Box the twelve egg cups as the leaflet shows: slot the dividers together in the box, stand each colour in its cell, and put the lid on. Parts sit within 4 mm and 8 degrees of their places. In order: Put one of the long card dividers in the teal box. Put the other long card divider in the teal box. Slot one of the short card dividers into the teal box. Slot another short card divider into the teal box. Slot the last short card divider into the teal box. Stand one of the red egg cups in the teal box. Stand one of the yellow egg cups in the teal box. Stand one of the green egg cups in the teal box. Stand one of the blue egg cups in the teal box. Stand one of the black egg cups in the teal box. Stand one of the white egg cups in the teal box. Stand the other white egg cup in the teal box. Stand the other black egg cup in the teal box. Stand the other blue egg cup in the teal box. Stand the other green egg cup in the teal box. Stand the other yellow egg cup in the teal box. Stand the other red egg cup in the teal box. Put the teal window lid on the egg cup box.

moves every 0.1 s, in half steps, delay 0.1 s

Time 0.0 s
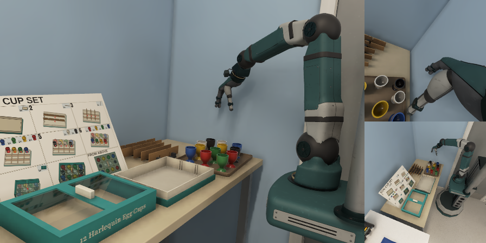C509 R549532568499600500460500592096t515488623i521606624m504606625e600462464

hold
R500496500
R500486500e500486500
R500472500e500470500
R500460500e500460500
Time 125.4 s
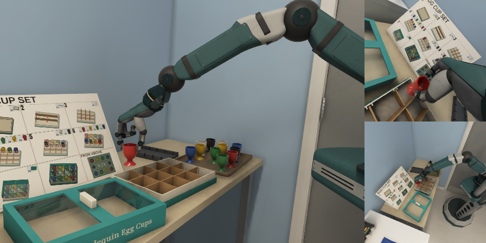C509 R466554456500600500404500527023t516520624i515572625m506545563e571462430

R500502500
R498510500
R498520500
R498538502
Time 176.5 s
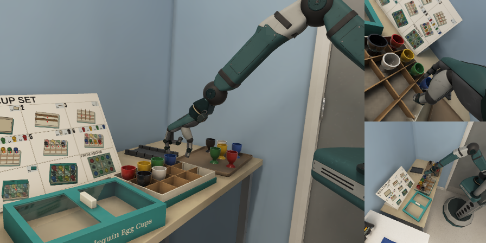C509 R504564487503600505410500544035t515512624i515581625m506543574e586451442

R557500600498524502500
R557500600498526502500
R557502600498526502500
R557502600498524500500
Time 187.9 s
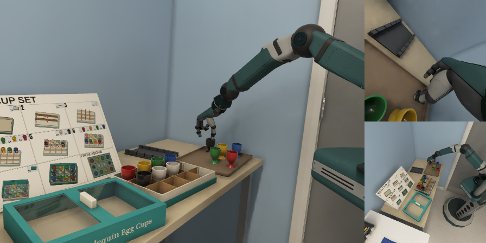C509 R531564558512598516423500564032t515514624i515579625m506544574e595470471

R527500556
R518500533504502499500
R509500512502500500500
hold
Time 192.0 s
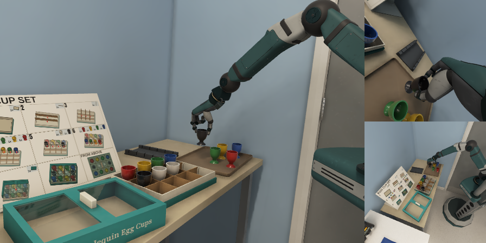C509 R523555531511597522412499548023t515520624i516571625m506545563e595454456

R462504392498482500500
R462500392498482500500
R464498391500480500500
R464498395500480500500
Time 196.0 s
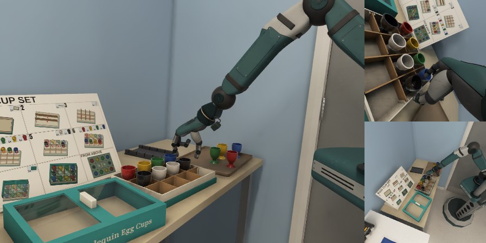C509 R510565488506597522403500525035t515512624i515581626m506543574e587450441

R563496580493530504500
R573498590493534504500
R578496593493534504500
R579500595493534504500
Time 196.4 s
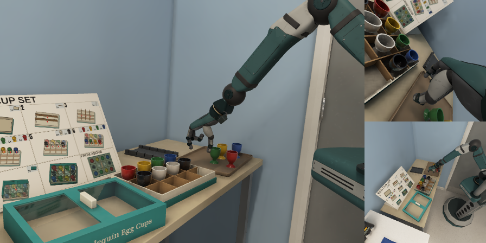C509 R523564505507599516411499545035t515512624i515581626m506543574e593449447

R577500596493534504500
R576498594495534505500
R576498592495532505500
R577502589495532505500
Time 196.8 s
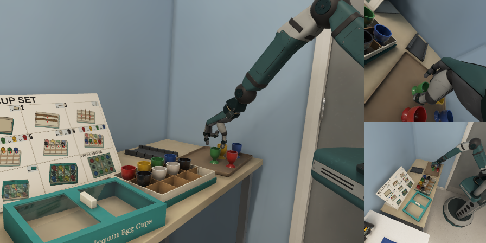C509 R540564526506600508427499569035t515512624i515581626m506543574e601450456

R577504589495532505500
R577500589495532505500
R576498592495532507500
R571502591495530507500
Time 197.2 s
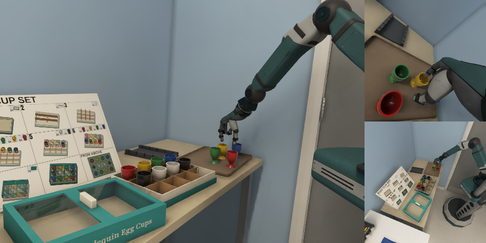C509 R556564545503600502446500584035t515512624i515581626m506543574e607453464

R561502579497524505500
R545502554498516502500
R527500529500508502500
hold
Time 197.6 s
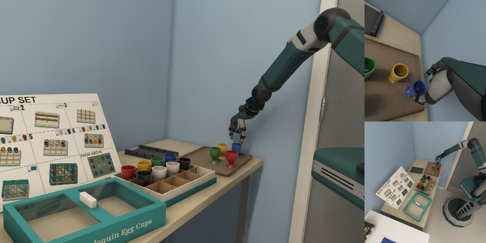C509 R565565556500600500457500590035t515512624i515581626m506543574e610457469

hold
R502500502500500500500
hold
hold
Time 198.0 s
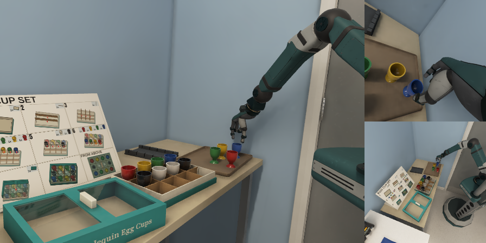C509 R566565557500600500458500591035t515512624i515581626m506543574e610457470

R498504498
R498512498
R498526498
R500534498
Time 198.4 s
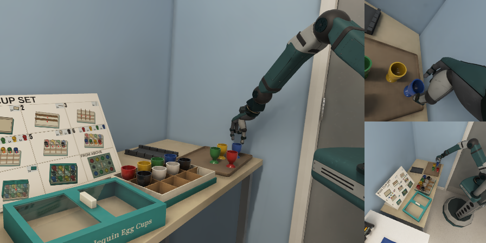C509 R565567557500600500458500591035t515512624i515581626m506543574e610458471

R500530500
R500518500
R500508500
hold
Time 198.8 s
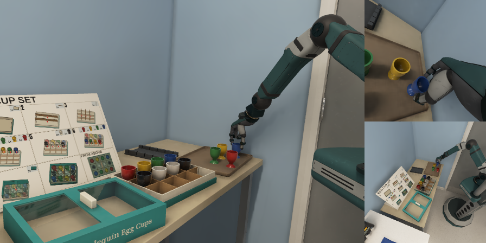C509 R565572557500600500458500591035t515512624i515581626m506543574e609461473

R500500500
hold
Rt500505500i500495500
hold
Ri500495500
Rt500504500i500495500
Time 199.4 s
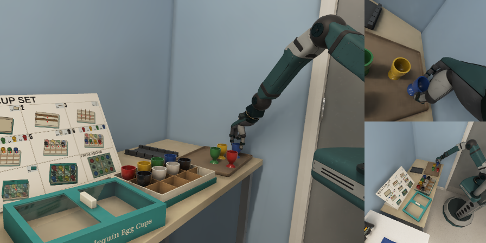C509 R565572557500600500458500591029t515516624i515577626m506543574e609461473

Rt500504500i500495500
Ri500494500
Rt500504500i500497500
Ri500495499
Rt500509499i501491498m500500497
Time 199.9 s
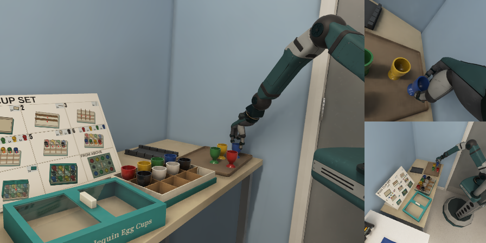C509 R565572557500600500458500591024t515519624i515573626m506543574e609461473

Rt500513498i501487497
R500498500t501513497m500500497
R500488500t501514497i501486497m500500497
R498474502m500500497
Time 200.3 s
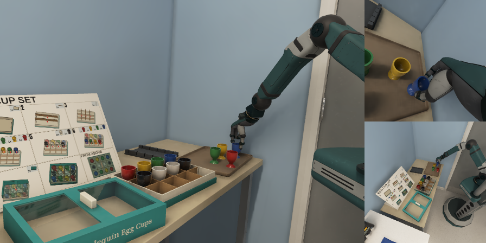C509 R565572557500600500458500591022t515520624i515571625m506543571e609461473

R498450500m500500497
R495430497m500500497
R489430478500496500500
R477444454500494500500m500500497
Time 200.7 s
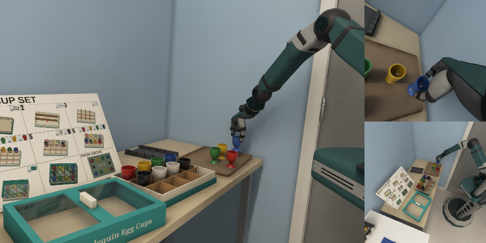C509 R565562557500600500458500591022t515520624i515571625m506544568e610456469

R462468431500488500500
R448490415500484500500m500500497
R441500409498482500500
R440500405498482500500
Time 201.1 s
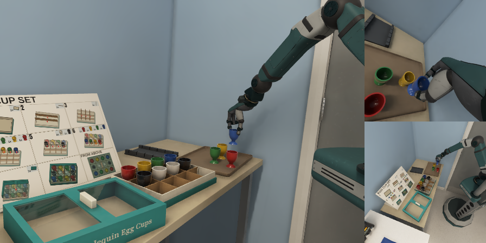C509 R556555541500600501449499586022t515520624i515571625m506544564e609447458

R438500403498480500500m500502499
R438502403498480500500
R434502404498478500500
R434502404500478500500
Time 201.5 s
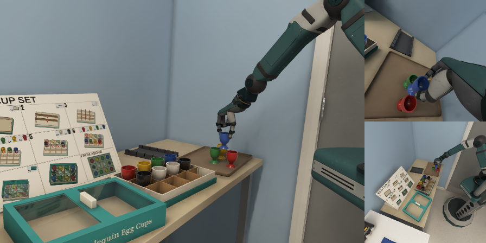C509 R543555521500600500437500578023t515520624i515571625m506545563e605443449

R438504403500478500500
R440504405498478500500
R437502399498478500500
R436500395498476500500
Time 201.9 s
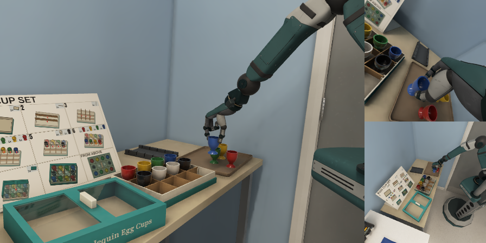C509 R532555504500600500426500568023t515520624i515571625m506546563e602442444

R438498397500476500500
R441498398500476500500
R443498398498478500500
R443500398498478500500
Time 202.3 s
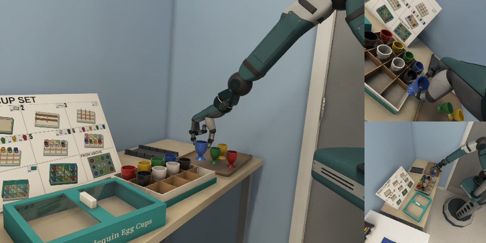C509 R518555480500600500414500552023t515520624i515571625m506546563e597441435

R439500403500478500500
R438502403500476500500
R435502402500478500500
R436500397498478500500
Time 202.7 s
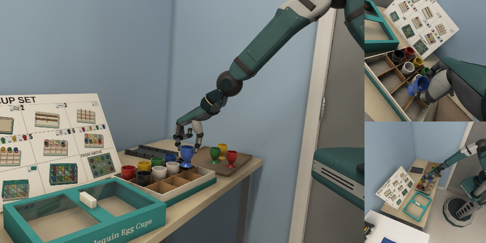C509 R507556462501600500408500538023t515520624i515571625m506546563e593442430

R440500397498480502500
R448502405498480502500
R462500429500486500500
R474498455500492500500
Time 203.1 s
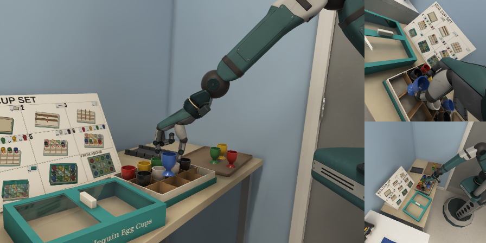C509 R494556442500600500403500523023t515520624i515571625m506546563e587445423

R487498476
hold
R500498498500500500500
hold
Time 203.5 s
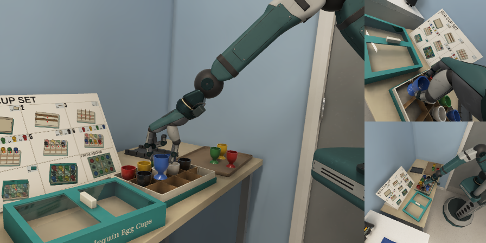C509 R491556436500600500402500520023t515520624i515571625m506546563e585446421

R500500500
R500508500
R502520500
R502536500
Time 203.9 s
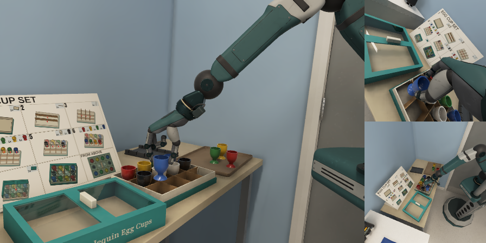C509 R491557436500600500402500519023t515520624i515571625m506546563e585446422

R502550500
R500552500
R502546500
R502532500
